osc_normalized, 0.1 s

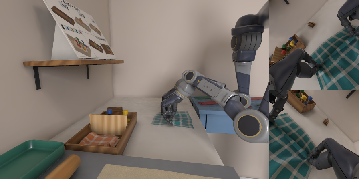R 441 -294 816, 0 0 -100, 99 14 0, 0, tips 14 34 125, 23 47 125, 6 51 125, -10 42 57, -22 41 52. L 440 -99 829, 0 0 -100, -98 21 0, 0, tips 16 -42 124, 23 -47 125, 8 -49 126, -10 -43 56, -22 -42 51. Base. Camera 444 668 1114, 21 -96 -17, -98 -21 -3

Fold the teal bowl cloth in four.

[0.006, -0.001, 0.000, 0.000, 0.000, 0.000, -0.14, -0.001, -0.056, -0.003, -0.011, 0.051, -0.011, 0.000, 0.037, -0.003, 0.000, -0.006, 0.018, 0.003, -0.006, 0.016, 0.000, 0.000, 0.000, 0.000, 0.000, 0.000, 1.00, 0.000, 0.000, 0.000, 0.000, 0.000, 0.000, 0.000, 0.000, 0.000, 0.000, 0.000, 0.000, 0.000, 0.000, 0.000, 0.000, 0.000, 0.000]
